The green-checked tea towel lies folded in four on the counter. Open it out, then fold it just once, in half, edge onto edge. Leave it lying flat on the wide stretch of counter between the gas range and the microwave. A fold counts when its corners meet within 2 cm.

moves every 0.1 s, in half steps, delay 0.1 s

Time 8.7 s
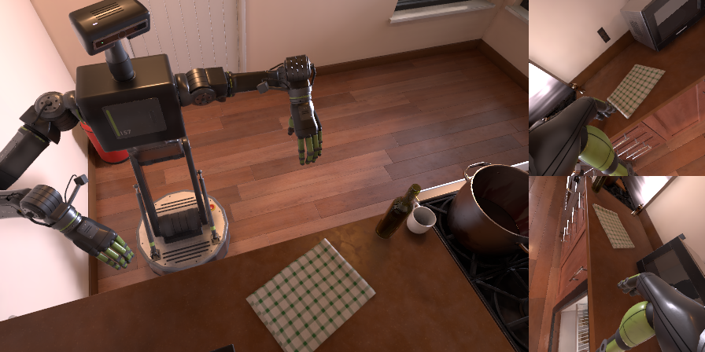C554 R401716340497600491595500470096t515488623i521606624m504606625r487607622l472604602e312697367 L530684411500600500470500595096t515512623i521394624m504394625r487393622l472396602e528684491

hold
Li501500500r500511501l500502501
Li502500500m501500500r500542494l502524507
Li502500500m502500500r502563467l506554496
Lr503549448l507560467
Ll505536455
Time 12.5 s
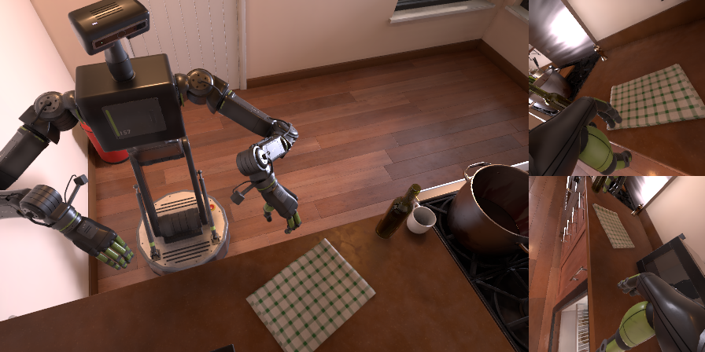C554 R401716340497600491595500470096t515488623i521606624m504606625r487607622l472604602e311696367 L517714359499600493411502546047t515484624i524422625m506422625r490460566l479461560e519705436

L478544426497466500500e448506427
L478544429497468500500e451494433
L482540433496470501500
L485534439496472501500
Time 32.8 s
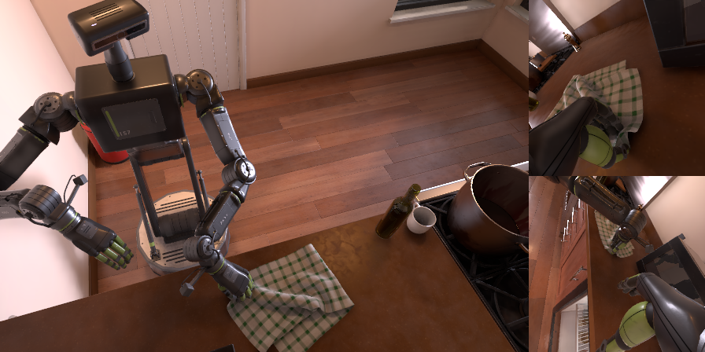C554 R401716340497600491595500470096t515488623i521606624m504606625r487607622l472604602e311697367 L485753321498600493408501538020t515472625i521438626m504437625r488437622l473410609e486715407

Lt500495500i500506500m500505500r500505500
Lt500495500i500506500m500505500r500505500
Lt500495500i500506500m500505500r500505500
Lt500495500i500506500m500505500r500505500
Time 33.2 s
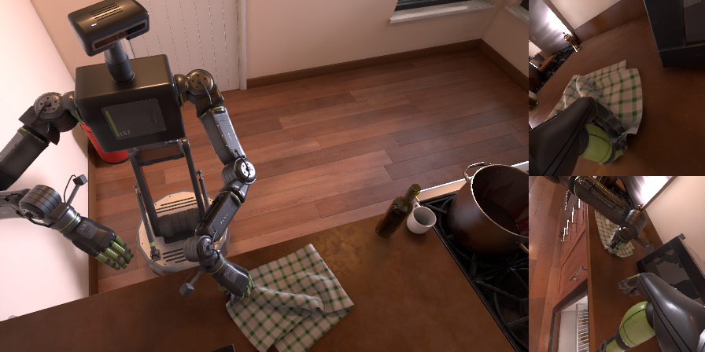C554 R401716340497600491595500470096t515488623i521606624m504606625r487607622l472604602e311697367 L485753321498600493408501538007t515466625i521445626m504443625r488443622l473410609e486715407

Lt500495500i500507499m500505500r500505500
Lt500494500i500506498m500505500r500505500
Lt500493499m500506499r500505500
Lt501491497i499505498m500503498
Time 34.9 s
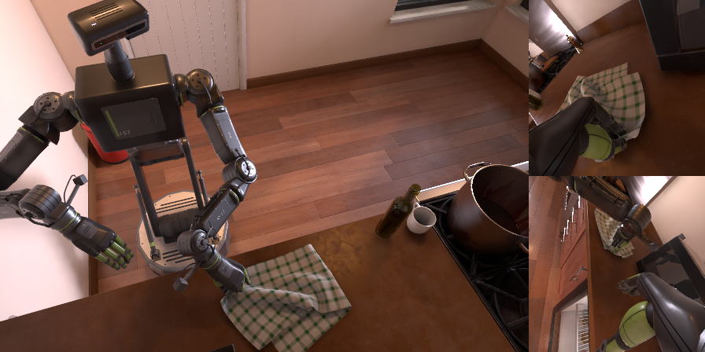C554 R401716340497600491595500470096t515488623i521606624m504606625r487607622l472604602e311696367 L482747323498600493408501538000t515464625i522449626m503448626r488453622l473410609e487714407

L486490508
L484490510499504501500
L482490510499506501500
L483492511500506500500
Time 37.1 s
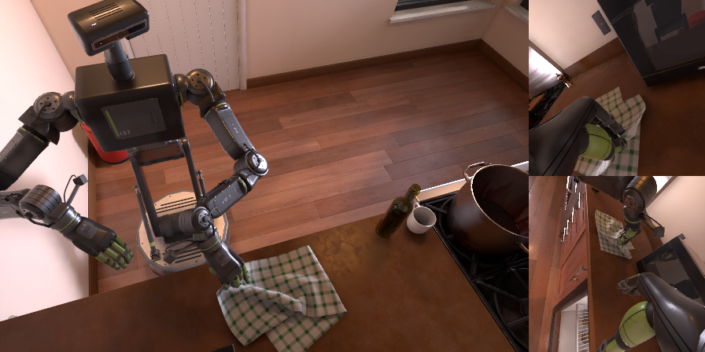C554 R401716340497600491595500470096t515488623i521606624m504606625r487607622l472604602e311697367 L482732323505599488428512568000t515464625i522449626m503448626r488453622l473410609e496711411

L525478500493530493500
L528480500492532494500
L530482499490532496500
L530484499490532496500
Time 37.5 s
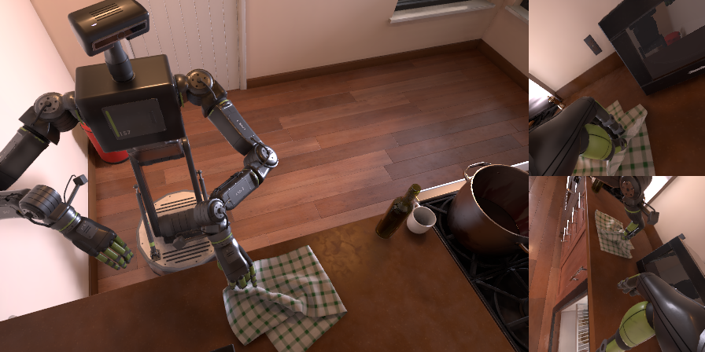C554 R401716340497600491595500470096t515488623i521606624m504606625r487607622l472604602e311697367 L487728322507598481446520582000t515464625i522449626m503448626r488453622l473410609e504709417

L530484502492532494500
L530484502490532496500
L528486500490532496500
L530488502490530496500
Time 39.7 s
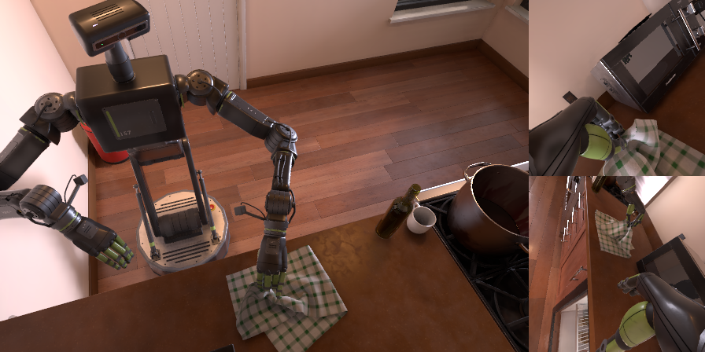C554 R401716340497600491595500470096t515488623i521606624m504606625r487607622l472604602e312697367 L506722321494590457511543590000t515464625i522449626m503448626r488453622l473410609e520705437

hold
L499498501
hold
L499498501500502500500
Rt500501500i500499500m500499500r500499500l500499500
R510504502t500511501i500488501m500488500r500488500l500491505
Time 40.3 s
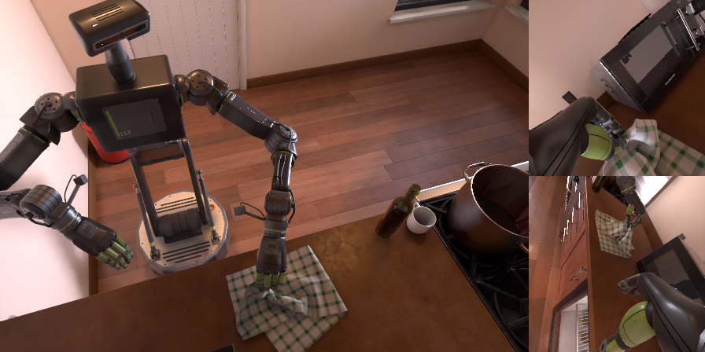C554 R401716340497600491595500470096t515488623i521606624m504606625r487607622l472604602e312697367 L506722321494590457511543590000t515464625i522449626m503448626r488453622l473410609e520705437

R525512500t500512501i500486501
R538518499t500514501i500487500m500488500r500489500
R545522498497502500500t500513500i500488500m500488500r500488500l501490503
R552524496t500512500i500488500m500488500r500488500l501489502
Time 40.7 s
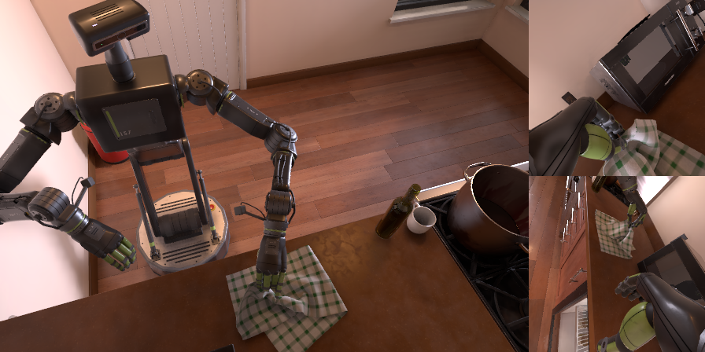C554 R406718340497600492595500470076t515501624i521591625m504594625r488594622l472595607e316698365 L506722321494590457512543590000t515464625i522449626m503448626r488453622l473410609e520705436

R558528496497502500500t500511500i500495500m500488500r500488500l500488501
R568530495t500504500i500495500m500495500r500495500l500495500 L497496503
R576532495496500501500t500503500m500496500r500496500l500497500
R585534495496502501500i500498500m500499500l500499500
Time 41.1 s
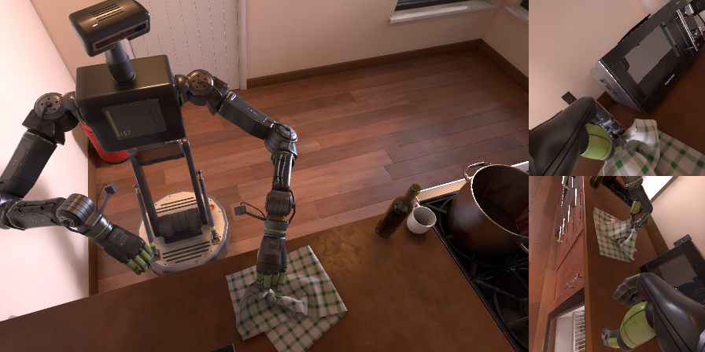C554 R420725338497599490595500469051t515514625i521581625m504580625r488580622l473581609e327702362 L506722321494590457512543590000t515464625i522449626m503448626r488453622l473410609e520705436

R592536494494502500500t500509499i500495499m500496499
R598540494t500503500i500498500m500499500
R600540494494502500500t500499500i500501500
R600538494
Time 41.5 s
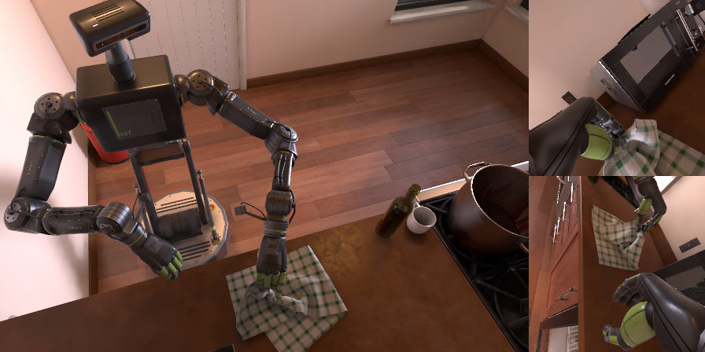C554 R440733337496599488595500468041t515520624i521576625m504577625r488578622l473580609e346705360 L506722321494590457512543590000t515464625i522449626m503448626r488453622l473410609e520705437

R598534494494502500500i500501500e597498514
R593532495494502500500
R588526495494502500500
R579524498e585484524
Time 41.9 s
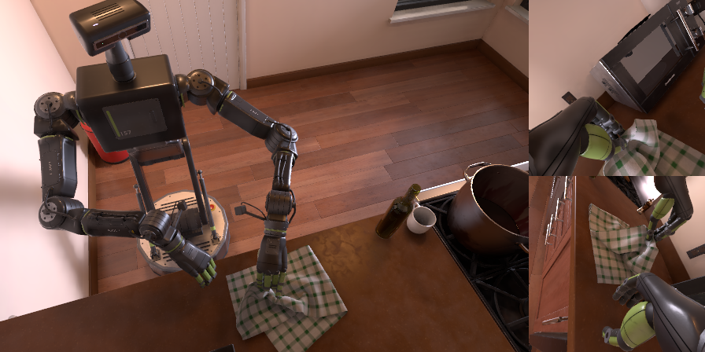C554 R462742335494599485594501467046t515516624i521578625m504577625r488578622l473580609e367705363 L506722321494590457512543590000t515464625i522449626m503448626r488453622l473410609e520704437

R572520499496500499500e575468522
R562516498496502499500e572464525
R555512496496502499500e569468530
R548512498496500499500
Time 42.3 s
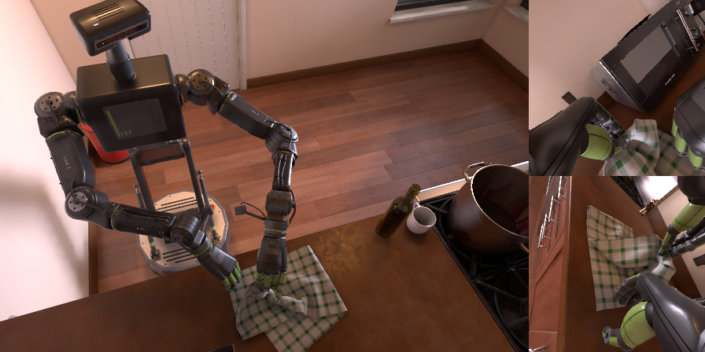C554 R479747334493598483594501466046t515516624i521578625m504578625r488578622l473580609e384699369 L506722321494590457512543590000t515464625i522449626m503448626r488453622l473410609e520704437

R542508498496500499500e565482540
R527504499
R510498499
hold
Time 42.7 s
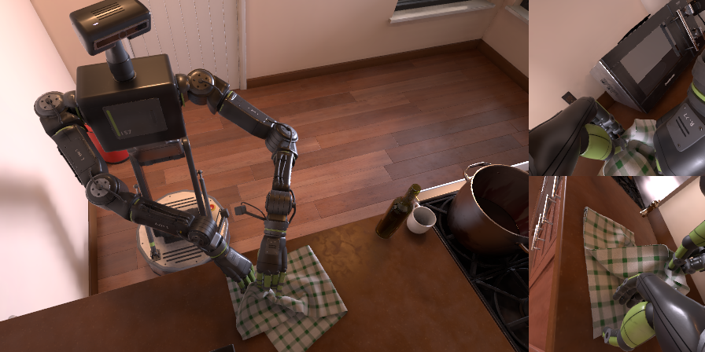C554 R488750333493598481594500466046t515516624i521578625m504578625r488578622l473580609e397695376 L506722321494590457512543590000t515464625i522449626m503448626r488453622l473410609e520704437

hold
hold
hold
hold
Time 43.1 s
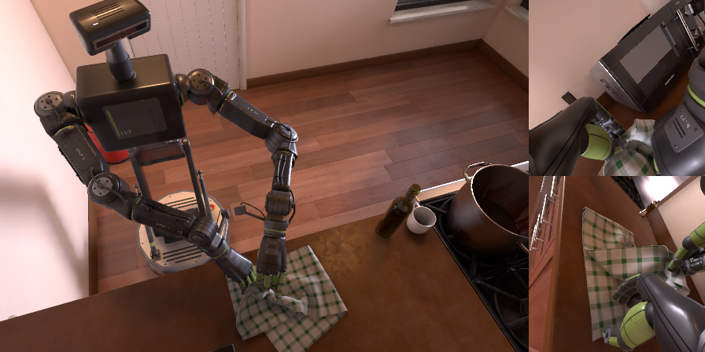C554 R489750333493598481594500465046t515516624i521578625m504577625r488578622l473580609e397695376 L506722321494590457512543590000t515464625i522449626m503448626r488453622l473410609e520704436

R494496506
hold
hold
hold
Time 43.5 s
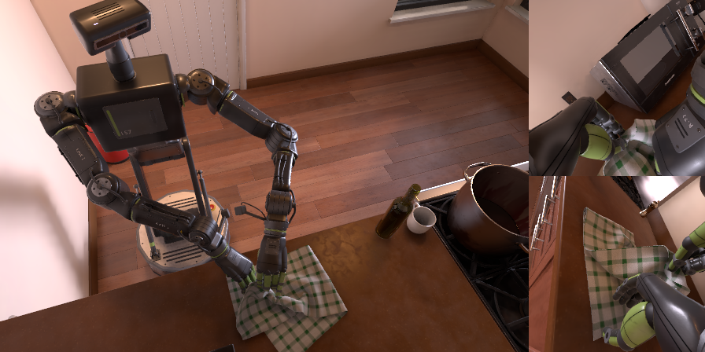C554 R488750333493598480594500466046t515516624i521578625m504577625r488578622l473580609e397696376 L506722321494590457512543590000t515464625i522449626m503448626r488453622l473410609e520704437

hold
R497500503
R497504503
R497508503
R494508503
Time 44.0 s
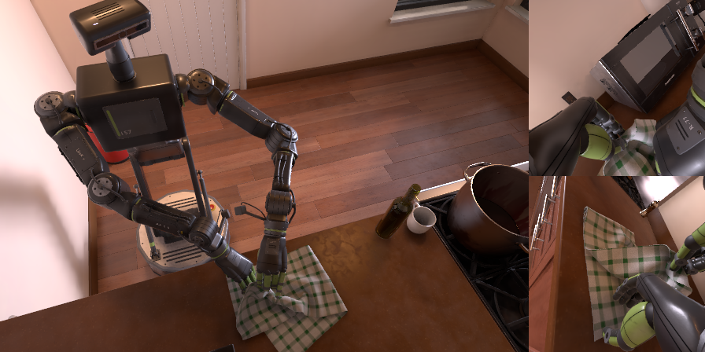C554 R489751333493598480594500465046t515516624i521578625m504578625r488578622l473580609e397696376 L506722321494590457512543590000t515464625i522449626m503448626r488453622l473410609e520704437

R494508503
R494508503
R496508504
R497508503
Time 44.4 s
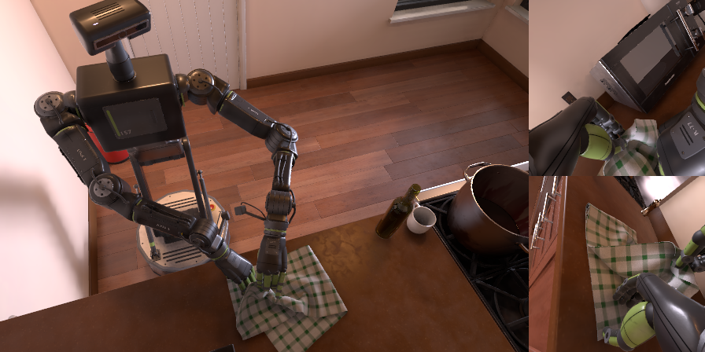C554 R488753333493598480594500466046t515516624i521578625m504577625r488578622l473580609e397697377 L506722321494590457512543590000t515464625i522449626m503448626r488453622l473410609e520704437

R497508503
R494496503
hold
hold
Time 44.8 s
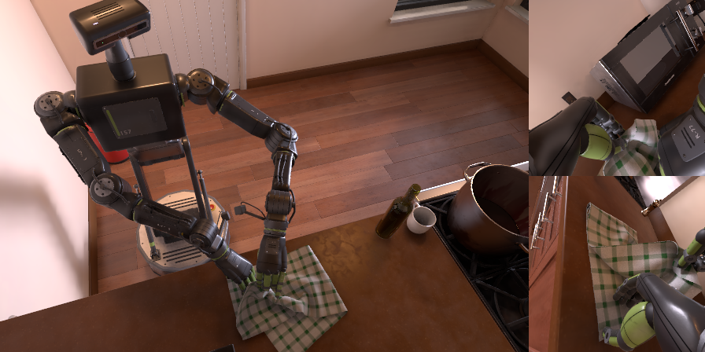C554 R488753333493598480594499466046t515516624i521577625m504577625r488578622l473580609e397698377 L506722321494590457512543590000t515464625i522449626m503448626r488453622l473410609e520704437

hold
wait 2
Ri500501500
R496500501
R496502501499500499500
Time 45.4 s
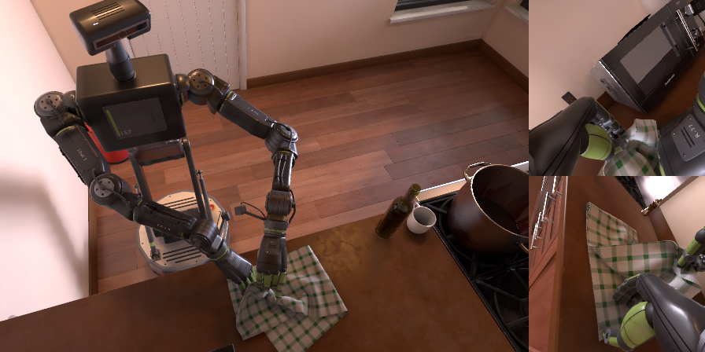C554 R488754333493598480594500466046t515516624i521577625m504577625r488578622l473580609e397698377 L506722321494590457512543590000t515464625i522449626m503448626r488453622l473410609e520704437

R494502503499502496500
R494504503499502496500
R496504501500500497500
hold
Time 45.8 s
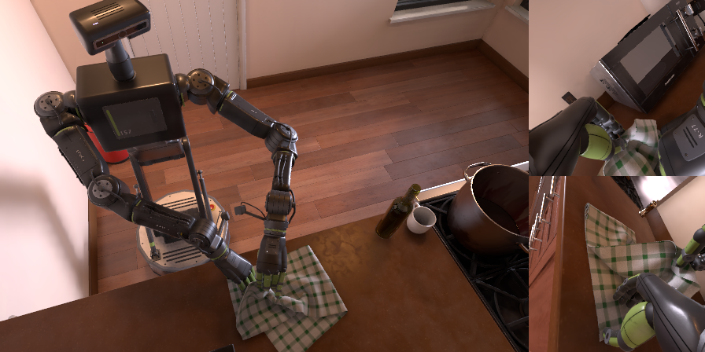C554 R489754333495598480594497465047t514516624i521578625m504577625r488578622l473580609e396698376 L506722321494590457512543590000t515464625i522449626m503448626r488453622l473410609e520704436

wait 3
Rt502501500
hold
hold
Rt502501501
hold
Rt503501501
hold
Rt502504500i500498500m500497500r500497500l500499500
R496504501t501506500i500495500m500495500r500495500l500496500
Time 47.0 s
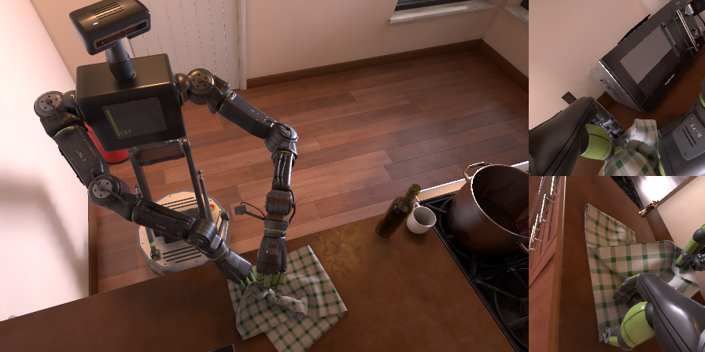C554 R489753333495598480594497465047t514516625i521578625m504577625r488578622l473580609e396698376 L506722321494590457512543590000t515464625i522449626m503448626r488453622l473410609e520704436

Rm500495500r500495500
R496502501t501506499i500496500m500495500r500495500l500496500
Rt501506499i500496500m500495500r500495500l500496500
Rt501505500i500496500m500495500r500495500l500496500
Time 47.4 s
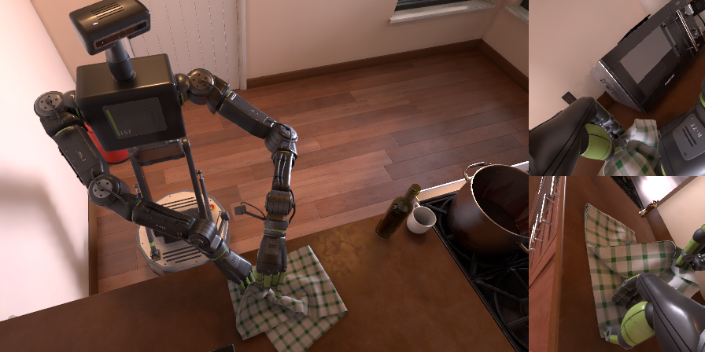C554 R488754333495598480594497465037t514520625i521573625m504572625r488573622l473576609e396698376 L506722321494590457512543590000t515464625i522449626m503448626r488453622l473410609e520704436

Ri500496500m500495500r500495500l500496500
Rt501504500i500496500m500495500r500495500l500496500
R494504500t501505500i500496500m500495500r500495500l500495500
R496504501t501505500i500496500m500495500r500495500l500495500
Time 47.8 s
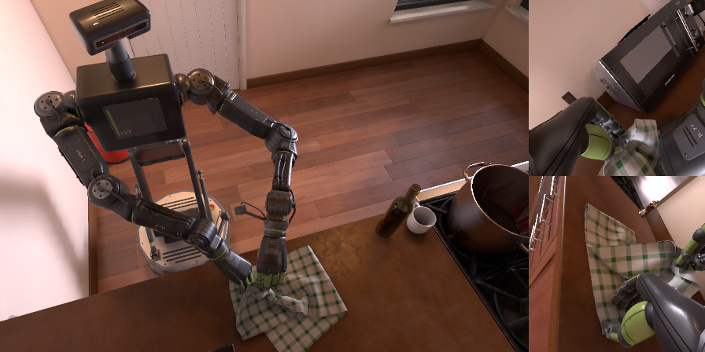C554 R489754333496598480594497465028t514524625i521568625m504565625r488566622l472571609e396698376 L506722321494590457512543590000t515464625i522449626m503448626r488453622l473410609e520704436

Rt501505500i500496500m500495500r500495500l500495500
Rt501506500i500496500m500495500r500494500l500494500
Rt501506500i500496500m500495500r500494500l500494500
Rt502506500i500496500m500495500r500494500l500494500
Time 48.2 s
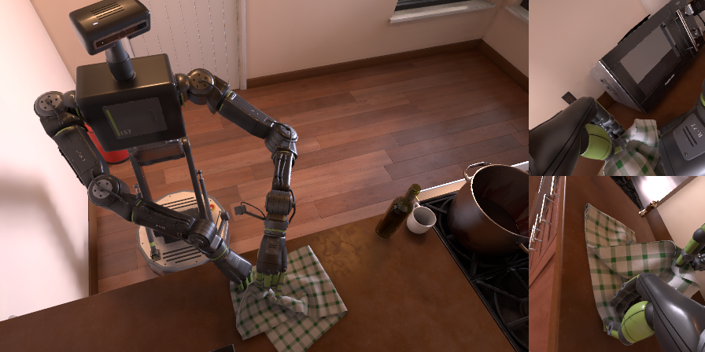C554 R489754333496598480594497465018t513528625i521563625m504559626r488559622l472564609e396698376 L506722321494590457512543590000t515464625i522449626m503448626r488453622l473410609e520704436

Rt502507500i500495500m500494500r500494500l500494500
Rt502507500i500495500m500494500r500494500l500494500
Rt502508500i500495500m500494500r500494500l501494500
Rt502508499i500495500m500495499l501494500
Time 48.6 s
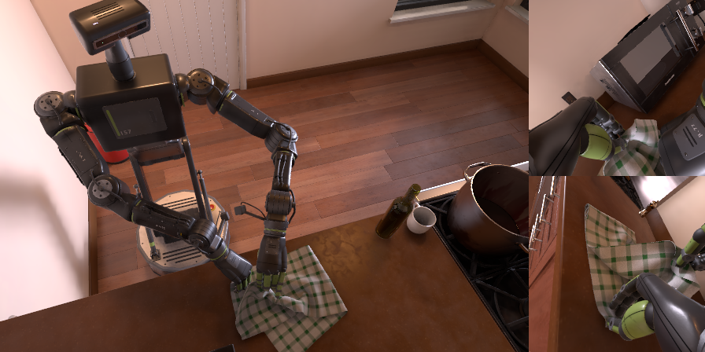C554 R489754333496598480594497465006t513534625i521558626m504552626r487551622l472556610e396698376 L506722321494590457512543590000t515464625i522449626m503448626r488453622l473410609e520704436

Rt501508499i500494499l500495500
Rt501507499i500493499
Rt501506500i500493499
R491504503t501506500i500493499
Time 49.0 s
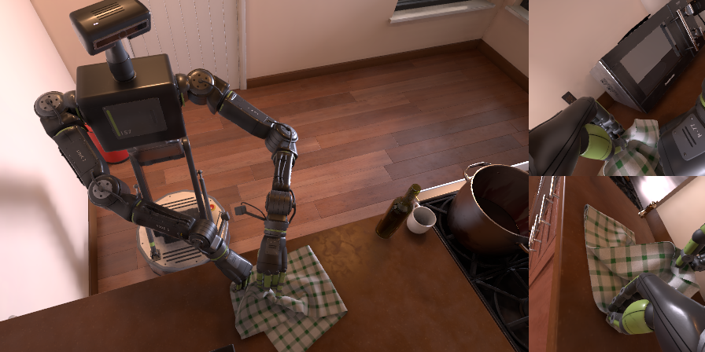C554 R489753333496598480594496465000t514541625i521554626m504548625r488548622l472550610e396698376 L506722321494590457512543590000t515464625i522449626m503448626r488453622l473410609e520704436

Rt500504500i500497499
Rt501507497i500493498m500497499
Rt502512495i499492497m500495498
Rt502513495
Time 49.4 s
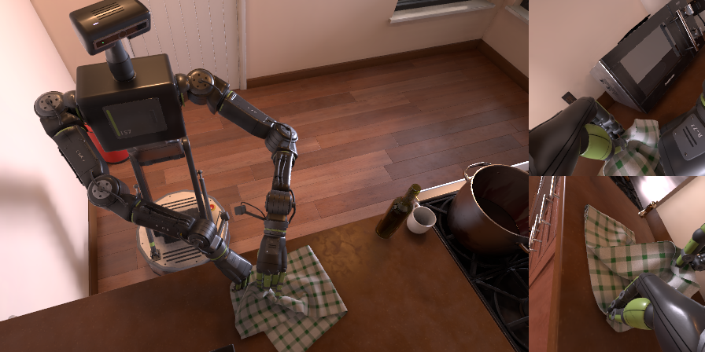C554 R489754333496598480594496465000t514543625i521550625m504548626r488548622l472549610e396698376 L506722321494590457512543590000t515464625i522449626m503448626r488453622l473410609e520704436

hold
hold
R493504501
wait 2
R494502500
R494498500
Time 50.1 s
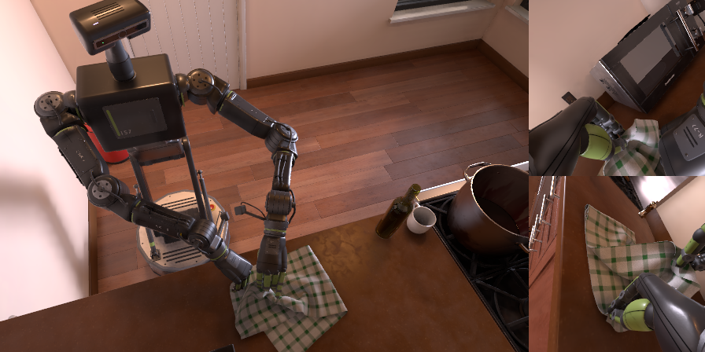C554 R489754333496598480594496465000t514545625i521549625m503547626r488548622l472549610e396699376 L506722321494590457512543590000t515464625i522449626m503448626r488453622l473410609e520704436

R494494500
R496490501
R496486504t502510497
R494484503t502507498i500495498m501498499
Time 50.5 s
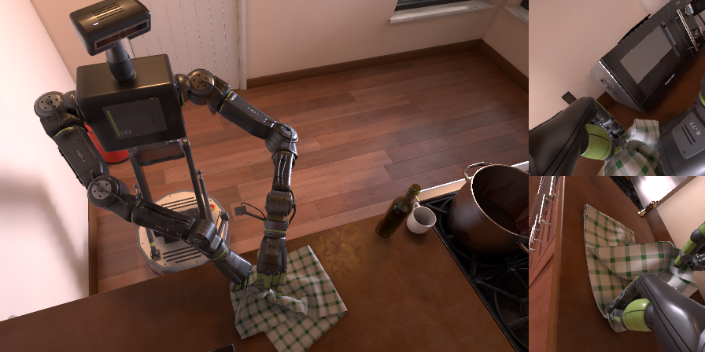C554 R489753333496598480594497465000t514545624i521549625m503547626r488548622l472549610e396698376 L506722321494590457512543590000t515464625i522449626m503448626r488453622l473410609e520704436

R493484504t502506498
R491484503t502508498
R489484503t501509497i499494498m500497499e493484490
R484482504t501510497
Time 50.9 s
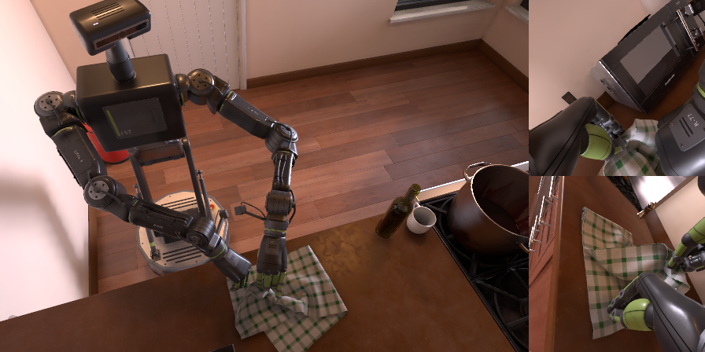C554 R488750333496598480594497465000t515544625i522549625m504547626r488548622l472549610e394697374 L506722321494590457512543590000t515464625i522449626m503448626r488453622l473410609e520704437

R480480503t501500500i499499500m500501500r500501500
R479480504t501498500i499501500m501503499r500503500l501504500
R477480503
R477480503
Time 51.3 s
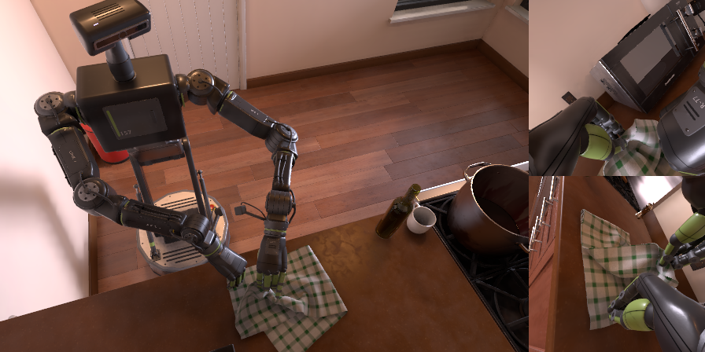C554 R484746333496598480594497465000t514543625i521549625m504549625r488549622l473551610e390694370 L506722321494590457512543590000t515464625i522449626m503448626r488453622l473410609e520704437

R486486503t501502499i500501500
R493494501t501504499i500501500m500499500
Ri500501500
Rt501504499
Rt501503499m500500499
